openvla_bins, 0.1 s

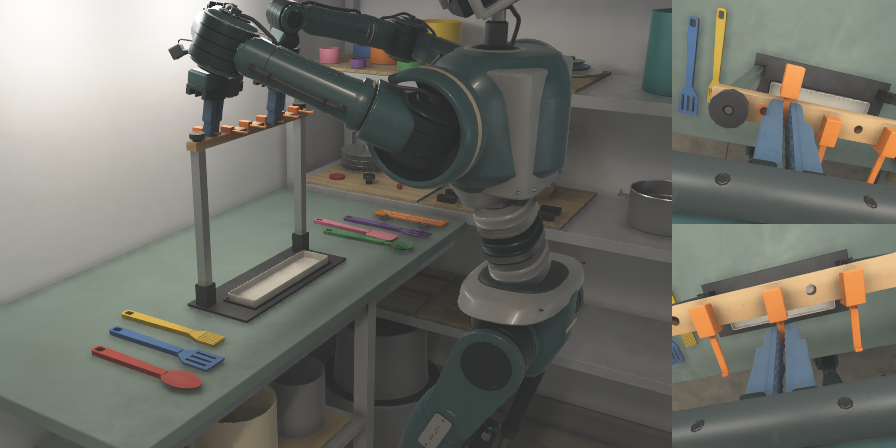R -127 -218 1627, -14 90 42, 52 -29 81, 5. L -239 -181 1516, -16 89 42, 52 -29 80, 5. Base. Camera 694, 0 -94 -33

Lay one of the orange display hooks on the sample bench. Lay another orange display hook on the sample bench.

128 123 126 128 128 128 0 128 128 128 128 128 128 0 128 128 128
